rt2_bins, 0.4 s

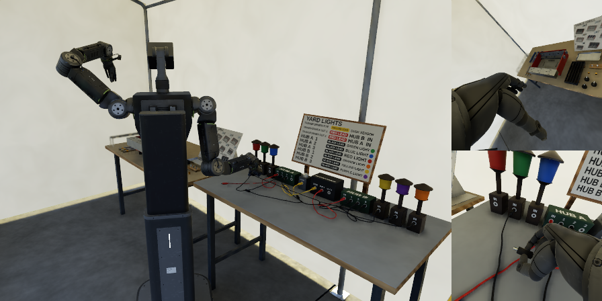R 271 -515 881, 43 21 -88, 44 -90 -1, 3, tips 16 27 90, 16 47 91, 5 38 53, -8 36 47, -18 35 43. L 478 305 1465, 0 0 -100, -100 0 0, 81, tips 13 10 103, 18 -89 104, 3 -90 105, -11 -90 102, -24 -88 86. Base. Camera -1465 -61 1570, 95 -15 -28, -16 -99 0

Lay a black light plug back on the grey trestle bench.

0 128 128 128 128 128 128 255 128 128 128 128 128 128 128 128 128 128 128 128 128 128 128 128 128 128 128 128 128 0 128 128 128 128 128 128 128 128 128 128 128 128 128 128 128 140 135 126
